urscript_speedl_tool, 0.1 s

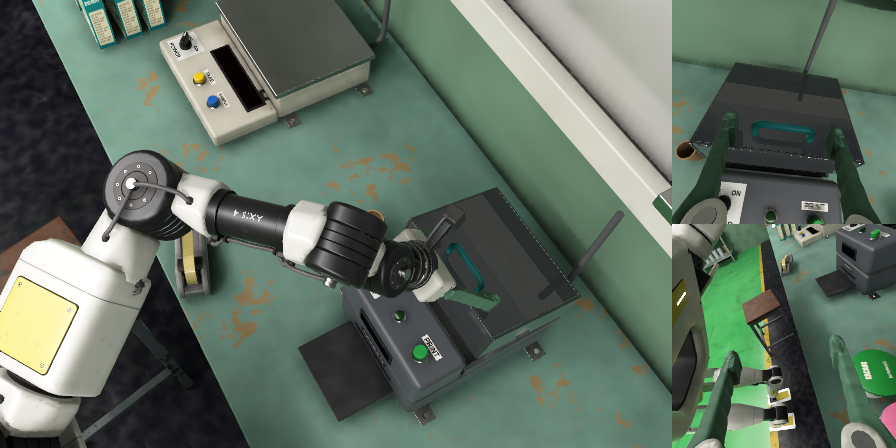R 47 1040 -63, -46 51 73, 89 19 42, 124. L 230 1008 477, 62 71 33, 47 0 -88, 124. Camera 1248, 2 88 48, 100 -3 0

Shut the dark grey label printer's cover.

speedl(in_tool([0.000, 0.000, 0.000, 0.00, 0.00, 0.00]), a=5) # right
rq_move(0) # right
speedl(in_tool([-0.083, 0.002, 0.009, 0.00, -0.07, -0.01]), a=5) # left
rq_move(0) # left
